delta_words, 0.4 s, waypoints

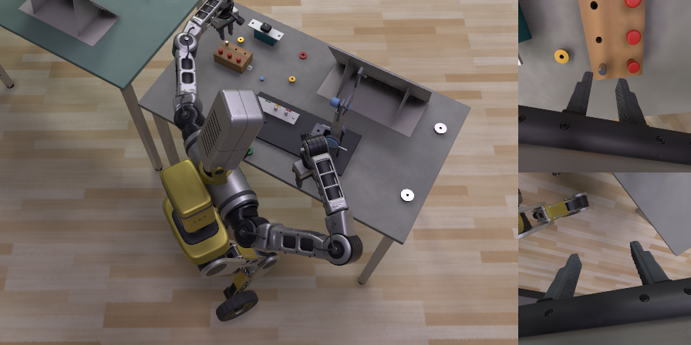R 143 1492 712, 0 100 0, 88 0 47, 66. L -155 1705 1481, 0 100 -1, -78 -1 -63, 32. Base. Camera 1826, -1 90 44, 100 1 0

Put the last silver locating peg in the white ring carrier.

L left 2 down 58 away 4 tipaway 1 B500500500
